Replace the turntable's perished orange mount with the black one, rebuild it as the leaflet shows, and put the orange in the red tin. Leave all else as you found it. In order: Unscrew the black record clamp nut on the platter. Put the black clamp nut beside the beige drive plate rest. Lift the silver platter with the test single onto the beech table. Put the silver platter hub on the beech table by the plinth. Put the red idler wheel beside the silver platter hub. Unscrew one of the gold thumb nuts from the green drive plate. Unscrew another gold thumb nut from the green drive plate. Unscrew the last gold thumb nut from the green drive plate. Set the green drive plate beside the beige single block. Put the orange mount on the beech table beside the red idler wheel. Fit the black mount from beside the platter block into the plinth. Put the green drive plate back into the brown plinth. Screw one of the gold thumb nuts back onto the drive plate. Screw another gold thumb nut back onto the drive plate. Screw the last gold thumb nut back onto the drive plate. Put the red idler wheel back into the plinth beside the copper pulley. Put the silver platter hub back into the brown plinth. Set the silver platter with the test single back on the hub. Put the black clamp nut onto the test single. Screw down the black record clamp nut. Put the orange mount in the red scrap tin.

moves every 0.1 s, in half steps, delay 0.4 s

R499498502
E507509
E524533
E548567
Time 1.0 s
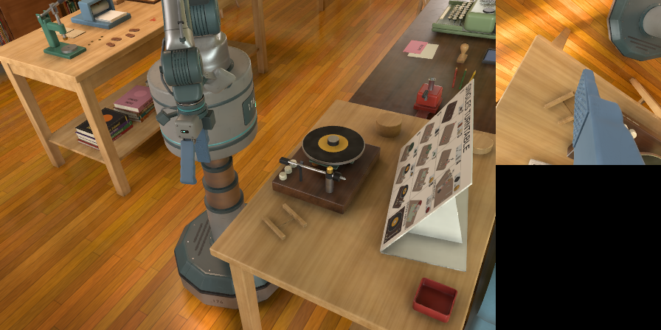C539 R459670463500600500524500597090e456532525

E572600
E590623
E597633
E593627
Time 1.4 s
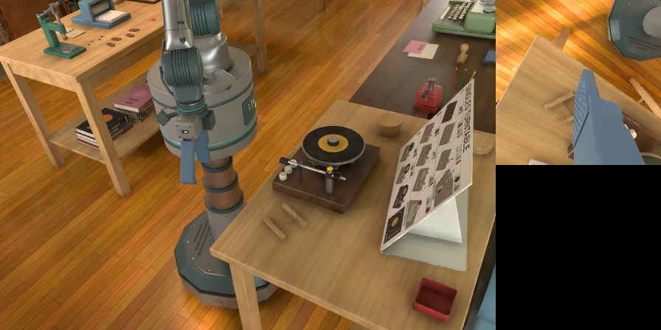C539 R459670463500600500524500597090e456533524

E577606
E553572
hold
hold
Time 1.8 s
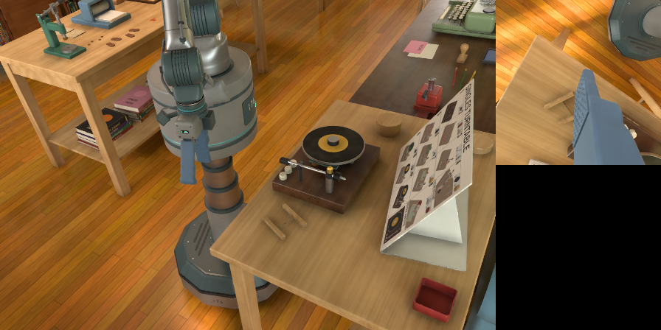C539 R459670463500600500524500597090e456533524

hold
hold
hold
hold
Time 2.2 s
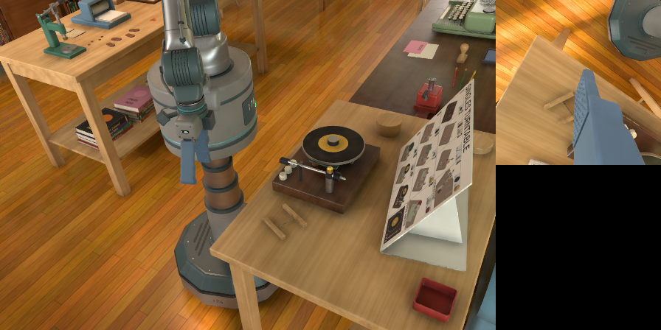C539 R459670463500600500524500597090e456533524

hold
B499498500
B497491500
B494482500
B491473500
B488464500
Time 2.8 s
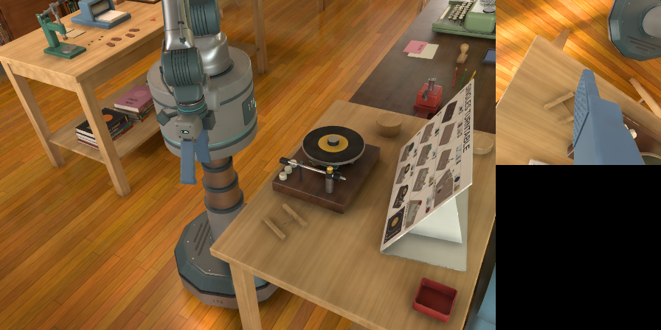C539 R459670463500600500524500597090e456533524

B485456500
B483450500
B481445501
B479440501
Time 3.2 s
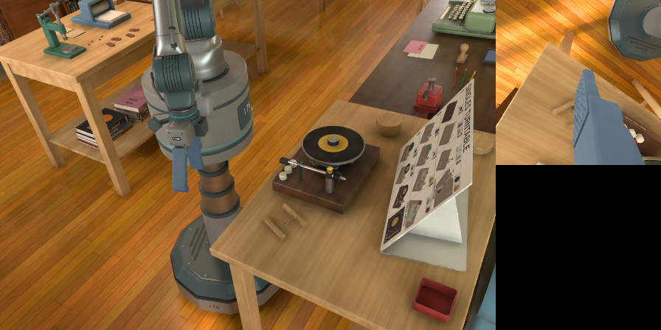C539 R454670455500600500524500597090e452533518

B478436500
B478434500
B477433500
B477433500
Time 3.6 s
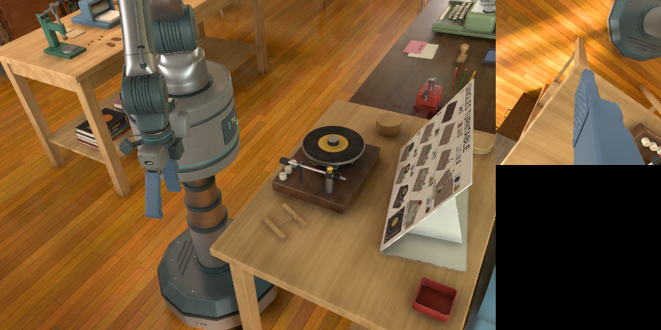C539 R440670433500600500523500597090e437533494

B478435500
B479439500
B481444501
B483449501
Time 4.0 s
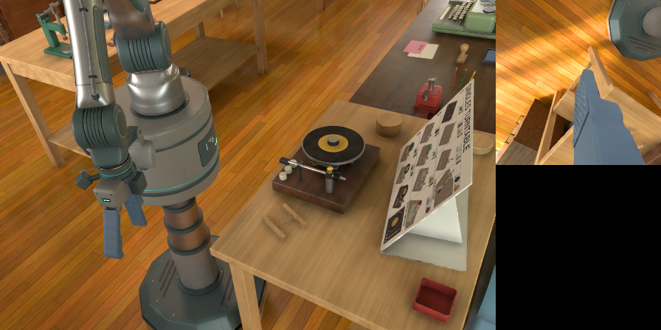C539 R425670410500600500523500597090e425533475

B485455500
B487463500
B490472500
B493480500
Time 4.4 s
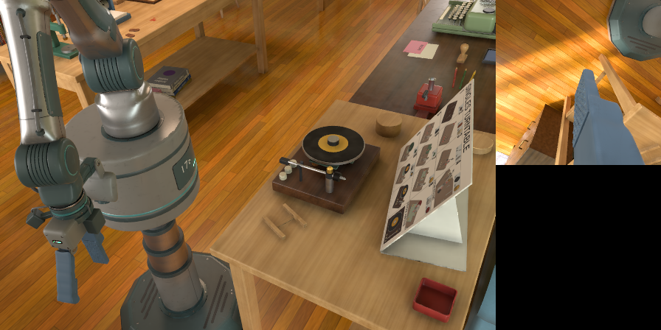C539 R411670388500600500523500597090e410532452

B496489500
hold
hold
hold
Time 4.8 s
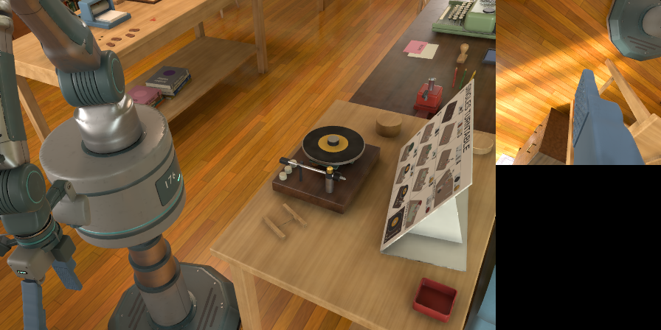C539 R403670375500600500523500597090e401532437

hold
hold
hold
hold
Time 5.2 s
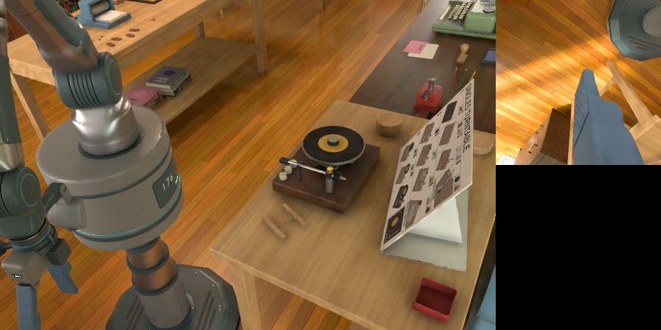C539 R402670373500600500523500597090e399532435

hold
R499496502
Re499506504
Re500510508
Re498514511
Re499516515
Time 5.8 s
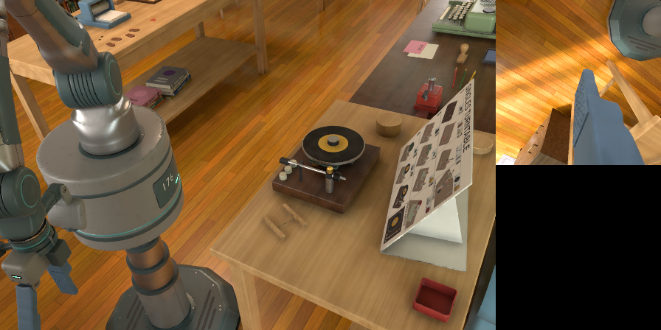C539 R402670373500600500523500597090e399533435

R499496502e498520517
Re498522519
Re499526521
Re499528523
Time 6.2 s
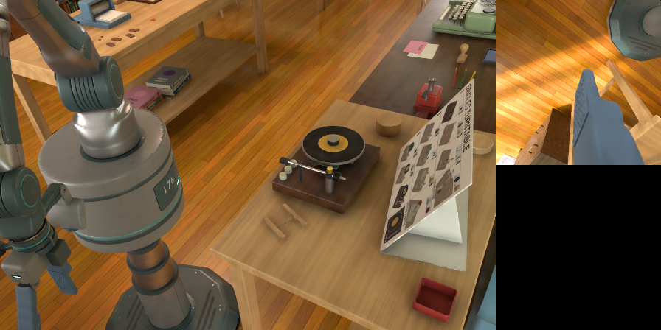C539 R402670373500600500523500597090e399535437

Re499530523
Re499530523
Re499532523
Re499532523
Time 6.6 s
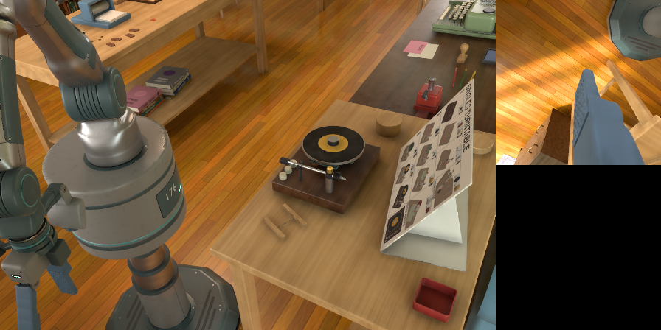C539 R402670373500600500523500597090e399538441

Re499534521
Re499534521
Re498534519
R499498502e498534519
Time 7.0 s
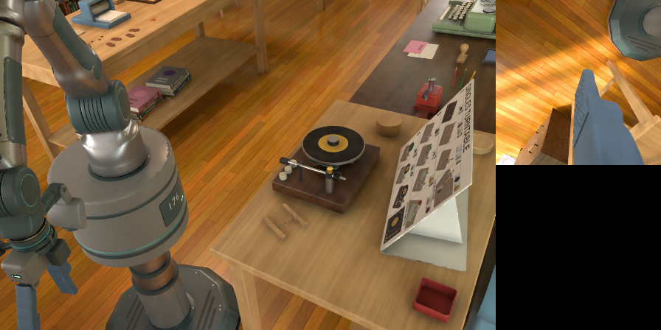C539 R402669373500600500523500597090e399545447

Re499530515
Re498526511
Re500520508
R499500502e499518504
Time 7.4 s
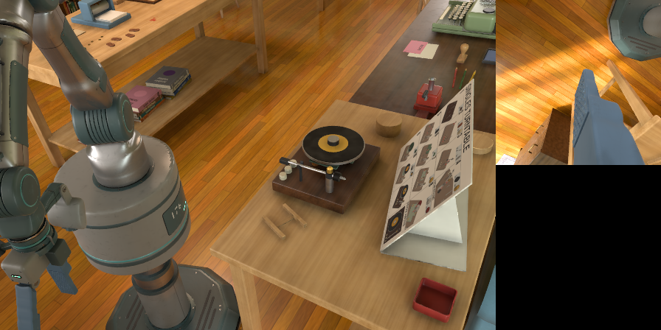C539 R402669373500600500523500597090e398552452

R499500502e500512502
Re500508500
hold
hold
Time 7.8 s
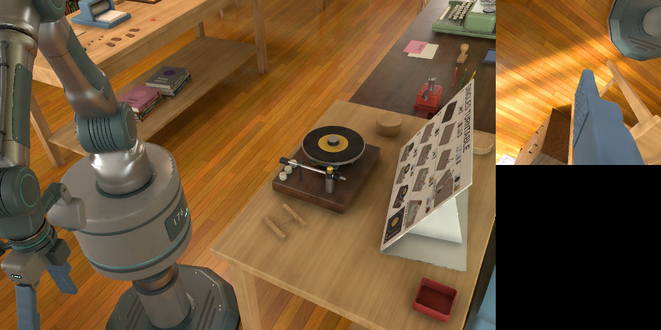C539 R402669373500600500523500597090e398558455

hold
R525500527500512500460
R554502553502526500460
R574502573501534498460
R579504579501538497500
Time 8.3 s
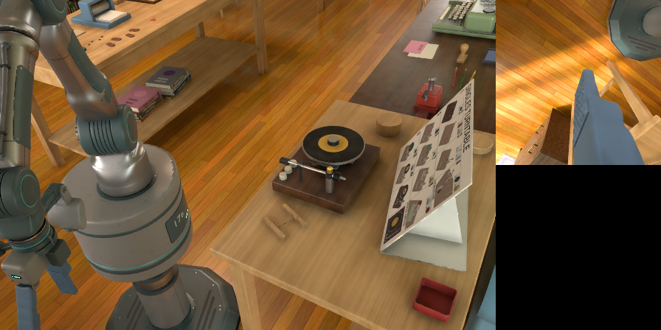C539 R402670373500600500523500597090e398559456

R582506583501540497471
R584504583503542496500
R585504582502542496500
R584502580502540496500
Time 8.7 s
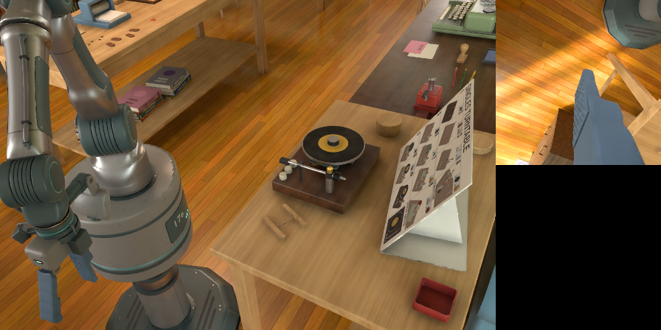C539 R412670382500600501538499592073e400557462

R587504581503540497500
R588504582504540496500
R588506582504540495500
R584504581502540494500
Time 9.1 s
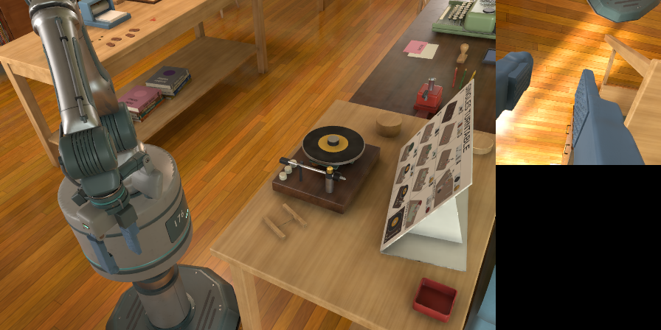C539 R430672399501600501565499576044e402555473

R585504583502540494500
R585504582503540495500
R584504581502540496500
R584504579501540496500
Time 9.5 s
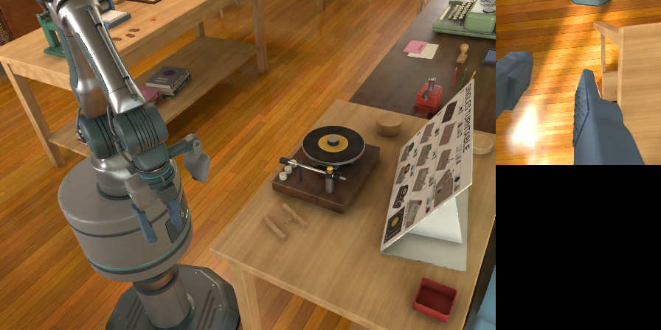C539 R451673418502600502586497551044e403554480

R586504580502540494500
R586504580503542495500
R587504581503542494500
R585506581502540494500
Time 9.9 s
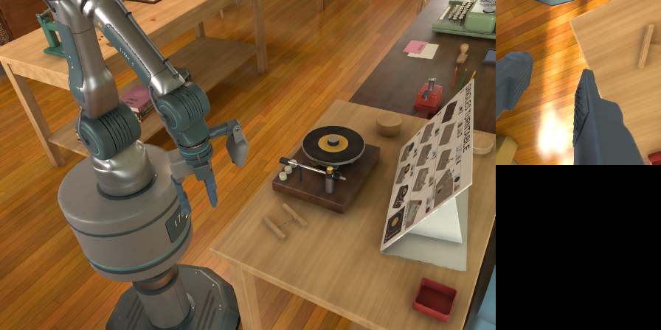C539 R469675435504600500597496523044e406554481

R585506581502540496500
R587506579502540496500
R588504579501540496500
R585504578501540496500
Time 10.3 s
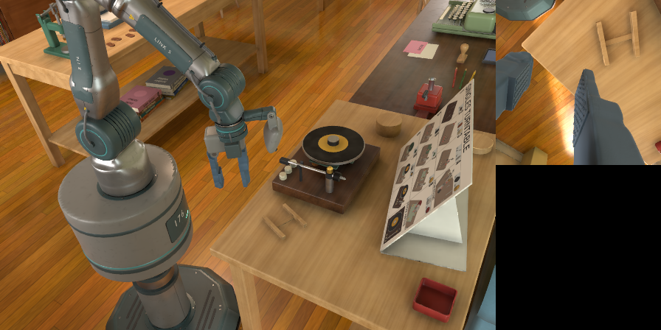C539 R485676450506600499600494496044e411555481

R585502580501540496500
R586504580500540496500
R585504579500540496500
R586506576500540496500
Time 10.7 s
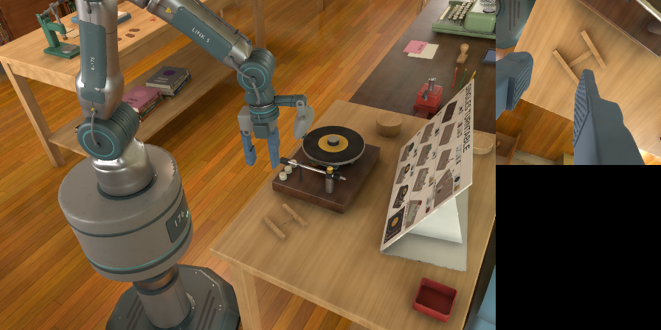C539 R503677467507600496594492467044e423557483

R584504577500540497500
R584504578500540497500
R580504576499538496500
R572510569500536497500
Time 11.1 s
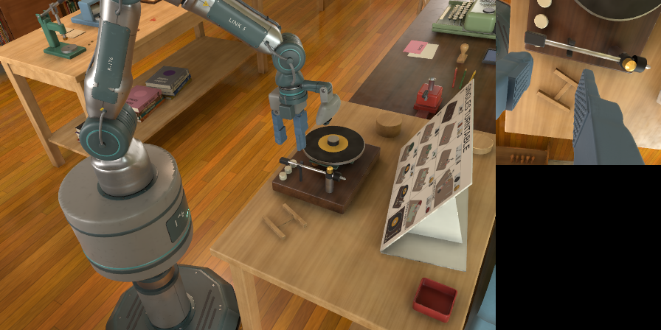C539 R522679484507600493580490441044e437562488

R548524546500524497500
R523536519501510498500
R505524503501502498500
hold
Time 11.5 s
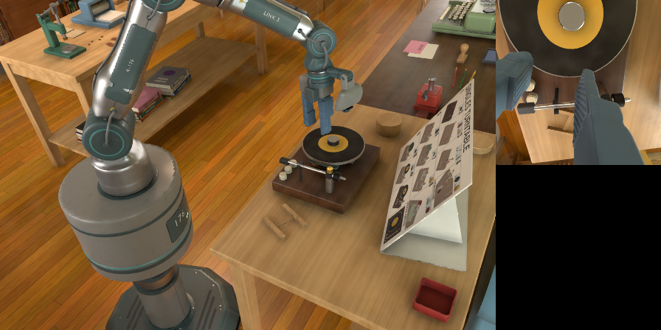C539 R540680500506599490559488420044e452570495

R498498499501500498500
hold
hold
hold
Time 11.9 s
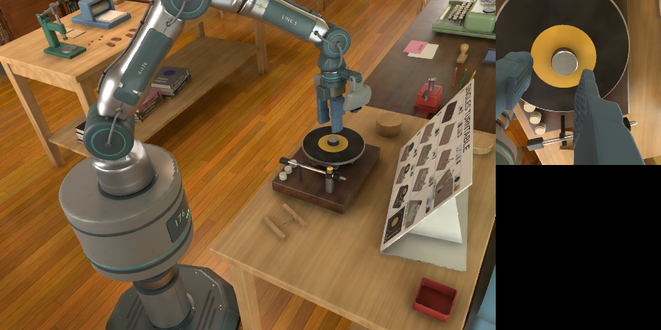C539 R547686507505599489549488414044e460577499

R495494497
hold
hold
hold
R500512496
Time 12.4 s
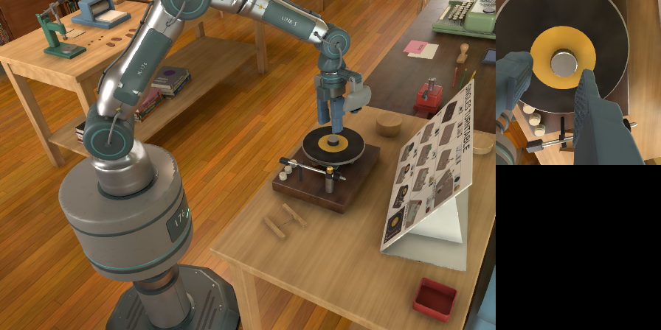C539 R547686507506599489549488414044e460577499

R502524492
R505530491500498500500
R506528494
R502524497
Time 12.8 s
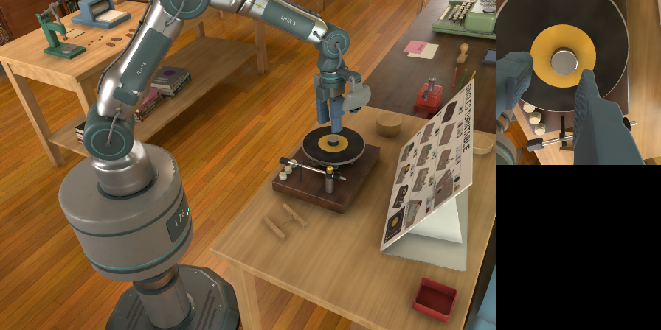C539 R547686507506599489549488414044e460577499

R498520499
R497518498
R497520498500500500496
R497516498
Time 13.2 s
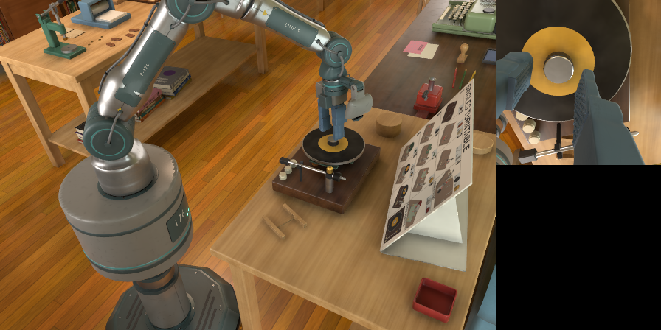C539 R548693505506599489550488414044e464580499

R497508501501500498496
R496500502
R496496502500500500488
R496498502
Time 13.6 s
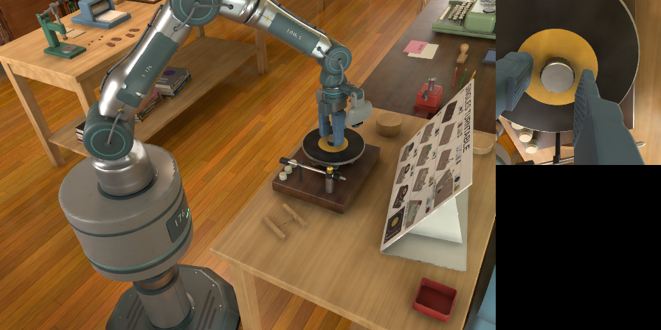C539 R548697505506599489550488414042e465581499

R498496499
hold
hold
R504496505501452498490
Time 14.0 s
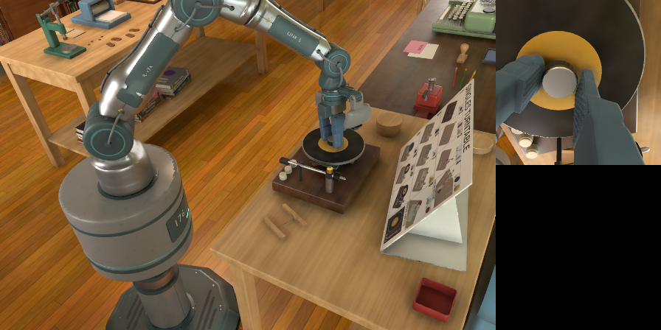C539 R547698506506599490550488414032e465581500

R508496510501402498500
R509496515498380499500
R506494516499380498500
R502496517500380500500
R498496517500380500500
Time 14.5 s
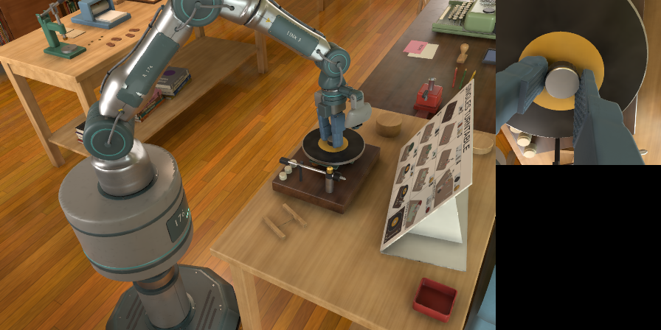C539 R548698506507599491561488421031e465581499

R492496518502380500500
R489496516502380500500
R485496513500380500500
R482496511500380500500
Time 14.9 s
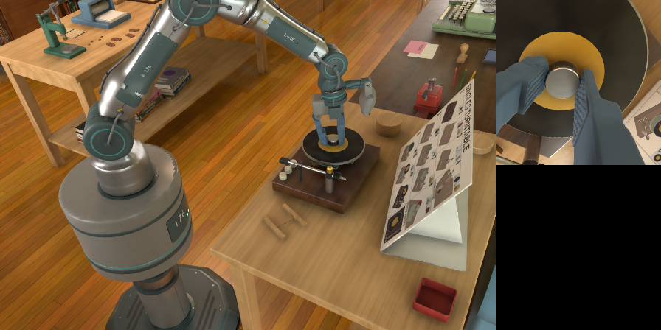C539 R550698510512599500599488509030e464580498

R480496507501380502500
R478496505501380502500
R477496500501380502500
R478496495500380502500
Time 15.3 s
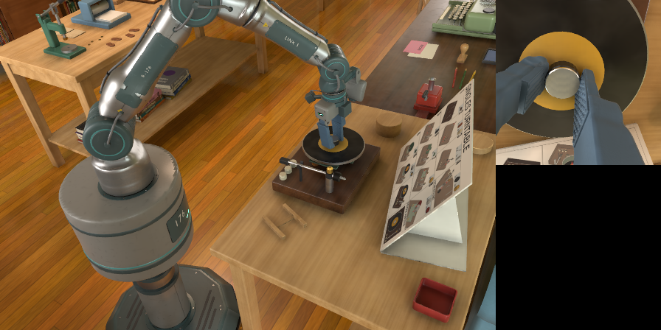C539 R548698513507599509555488583030e465581497

R479496492500380500500
R482496487500380500500
R485496484499380502500
R487496482498380501500
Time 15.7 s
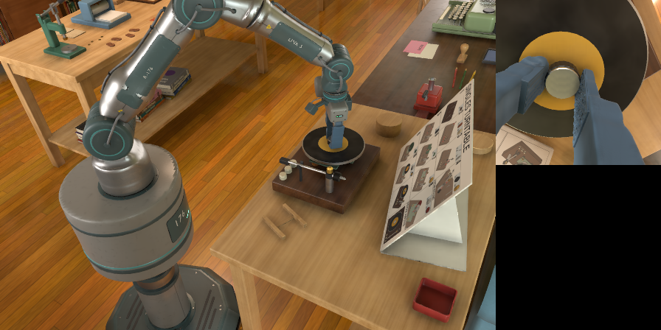C539 R544698514497599511470488595030e467582497

R492496480498380501500
R497496480498380501500
R501496480498380502500
R506496481498380502500
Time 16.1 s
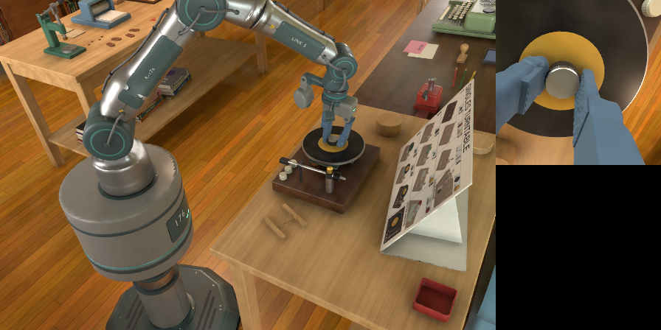C539 R542698512490599506412489546030e468583498

R507496483498380499500
R511496486498380499500
R515496490498380501500
R514496492498388501515
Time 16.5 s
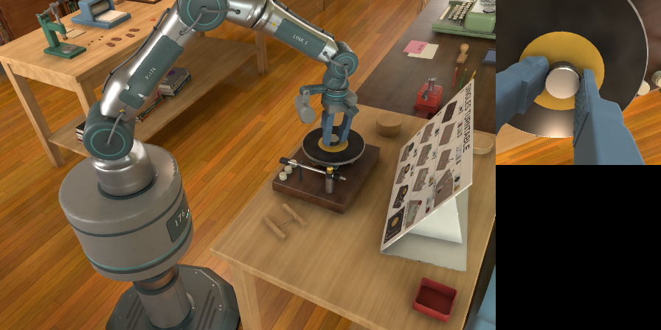C539 R542698508490599494414488450030e468584499

R509494495498430501507
R502492494498484498512
R490492496498546498500
R480494497500594500500
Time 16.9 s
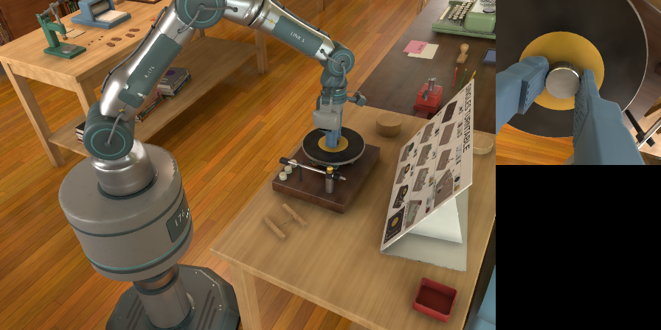C539 R544698506497599489474488404030e467583500

R478496504500618500500
R480498508500622500500
R483498515500620500500
R487498518501620501500
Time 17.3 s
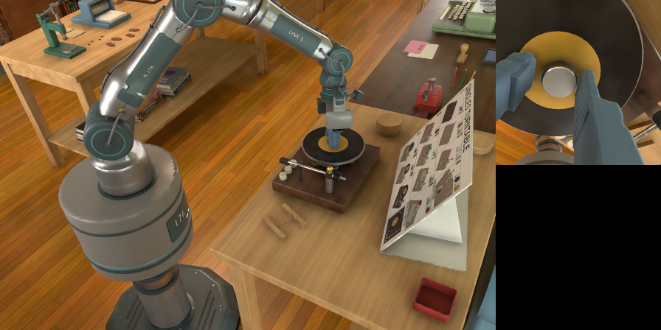C539 R545697505499599488490488401042e466582500

R492498519502620501500
R495498518500620500500
R499498518500620500500
R503498518502620500500
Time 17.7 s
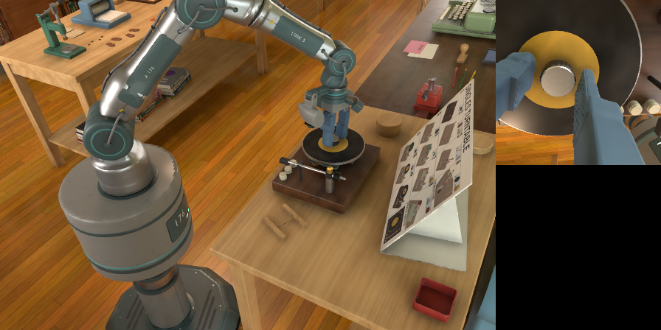C539 R541697507490599493418488445042e467583499

R509498516502620499500
R512496514502620499500
R515496510501620499500
R517496507501618498500
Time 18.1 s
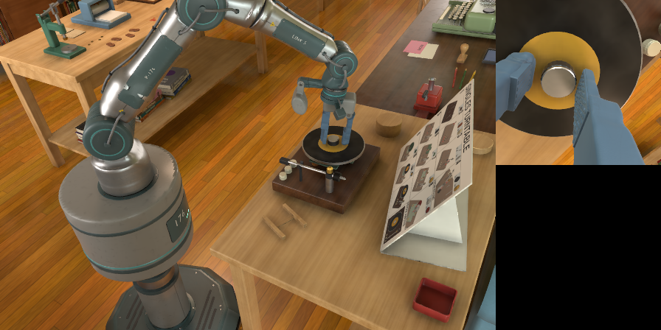C539 R540698512488599503405488530042e468583498

R519498501500618500500
R519498497500620500500
R518496493500620498500
R516494489499620498500
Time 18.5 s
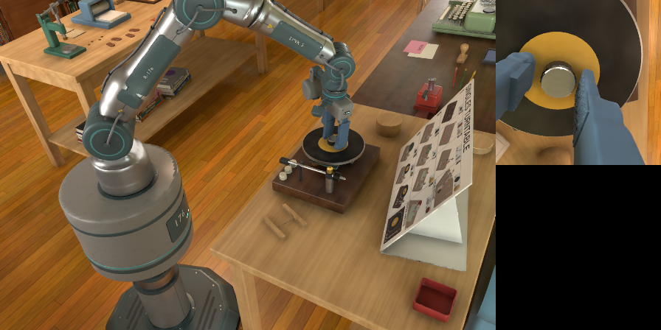C539 R543698515496599511464488592042e467582497

R512496484501620497500
R509498481500620497500
R505496479500620500500
R500496478500620500500
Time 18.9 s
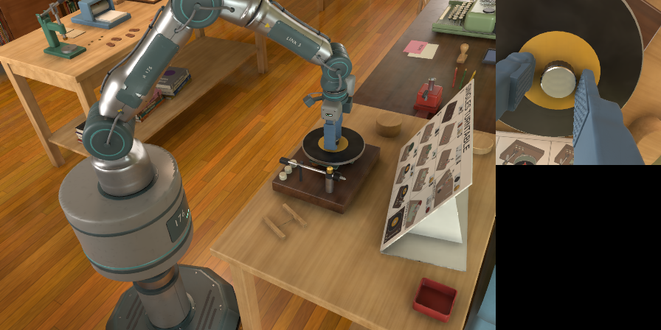C539 R548697514507599509558488581042e465580497

R496498477500620500500
R491498479498620498500
R486498481498620499500
R483498486500612500495
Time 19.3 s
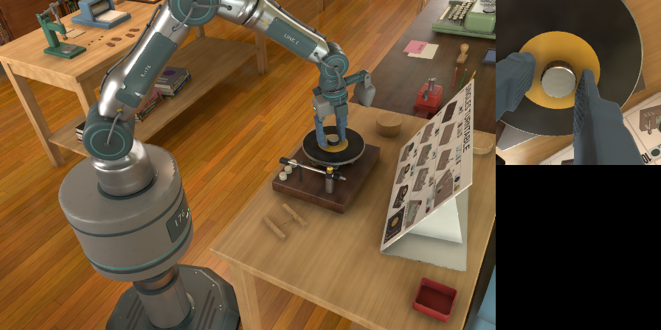C539 R550697511512599502598488516042e464580498

R488498492500572500500
R492500497500526500484
R495500501
R496498500
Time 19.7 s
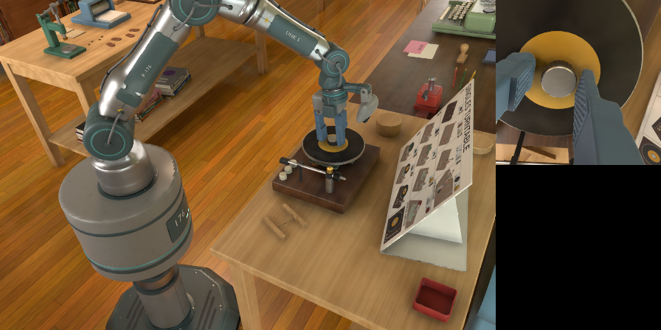C539 R549698506508599491567488427042e465581499

hold
R496498500500500500492
hold
hold
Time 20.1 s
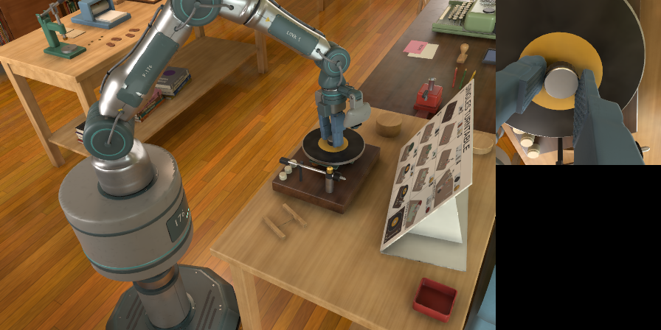C539 R548698506506599490550488414032e465581500

R501500505500450500500
R507500511500400500500
R506500515500380500500
R503500516500378500500
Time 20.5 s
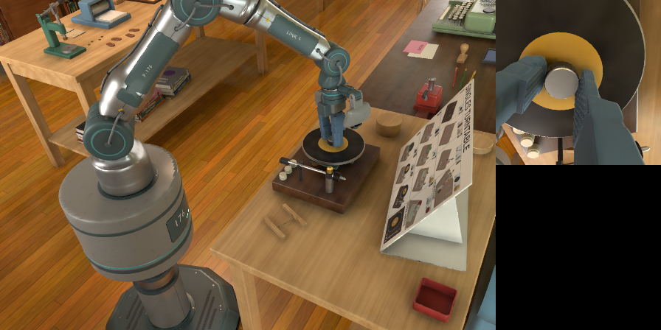C539 R548698506506599489550488414032e465581500

R499500516500378500500
R496500517500378500500
R492500516500380500500
R489500514500380500500
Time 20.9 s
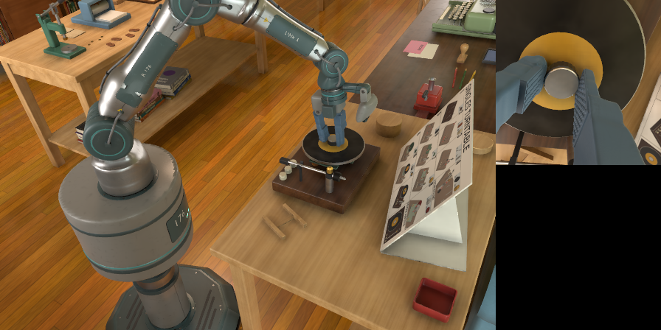C539 R549698508511599494588488455032e464580499

R486500511500378500500
R483500510500378500500
R481500506498378501500
R479500502499378503500
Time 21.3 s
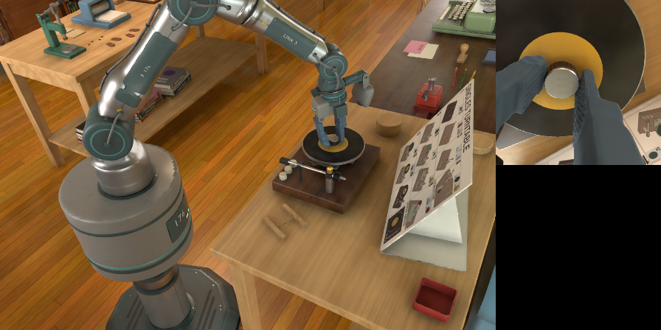C539 R549698512511599505591488540032e464580498

R479500497501378502500
R480500493500378502500
R481500490500378500500
R484500486500380500500
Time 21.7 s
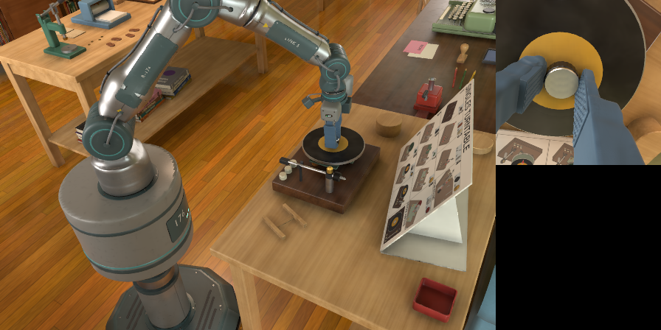C539 R547698514504599511525488596032e465581497

R486500485500380500500
R490500482498378501500
R494500480498378501500
R499500482500378500500
